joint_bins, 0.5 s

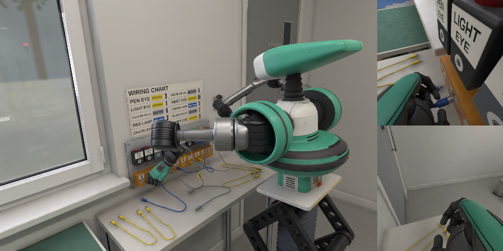R joints 124 24 -124 106 -83 109 25, 448 -197 282, 44 -30 -85, -57 -82 0, 10, tips 17 29 106, 17 65 108, 6 43 74, -10 40 66, -21 39 59. L joints 93 40 -119 90 -128 75 -10, 575 267 83, 49 -13 -86, 5 -98 17, 9, tips 18 -30 106, 18 -65 108, 6 -43 72, -10 -41 63, -21 -39 57. Torso joints 318. Base. Camera -371 810 666, 74 -61 -27, -65 -76 -5

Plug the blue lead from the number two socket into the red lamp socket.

128 128 128 128 128 128 128 28 128 128 128 128 128 128 128 128 128 128 128 128 128 128 128 130 130 128 132 128 130 129 34 127 130 129 127 127 128 128 128 128 128 129 130 128 128 130 128 128 128 128
